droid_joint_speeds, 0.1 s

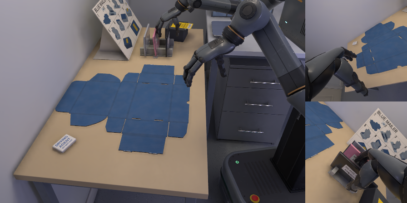R joints -10 47 13 115 41 -70 15, 493 -481 101, 0 -2 -100, 99 -13 1, 72, tips 17 2 124, 28 91 125, 6 89 125, -17 91 121. L joints 31 42 -32 138 29 -106 59, 490 124 233, 0 0 -100, -100 0 0, 96, tips 17 13 122, 29 -106 123, 6 -107 125, -18 -107 121. Torso joints 677. Base. Camera 736 797 699, -9 -77 -63, -99 14 -3

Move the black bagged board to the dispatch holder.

[0.08, 0.12, 0.13, 0.15, 0.14, -0.25, 0.08, 0.19, 0.000, 0.000, 0.000, 0.000, 0.000, 0.000, 0.000, 0.000, 0.000, 0.000, 0.000, 0.000, 0.00, 0.00, 0.00, 0.01, 0.00, -0.01, 0.00, 0.00, 0.000, 0.000, 0.000, 0.000, 0.000, 0.000, 0.000, 0.000, 0.000, 0.000, 0.000, 0.000, 0.000, 0.000, 0.000, 0.00]
